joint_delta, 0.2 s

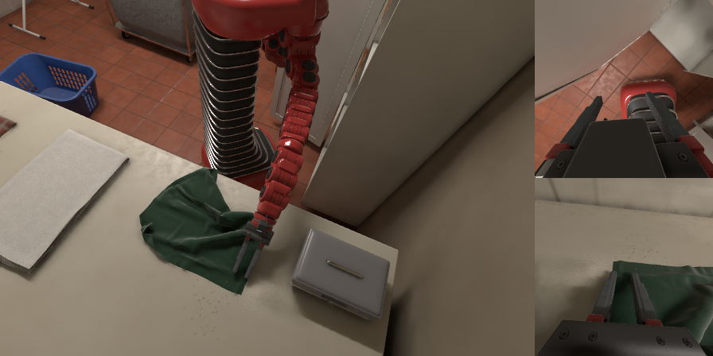R joints 99 29 14 1 -15 -10 -161, -351 -858 919, -62 -61 -49, -70 72 0, 26. L joints -6 4 -34 36 -88 -39 -50, 407 169 697, 0 0 -100, 0 -100 0, 80. Torso joints 566. Camera -451 -1032 1750, 29 45 -84, 92 -38 12

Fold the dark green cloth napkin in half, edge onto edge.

R507500495499496501504500
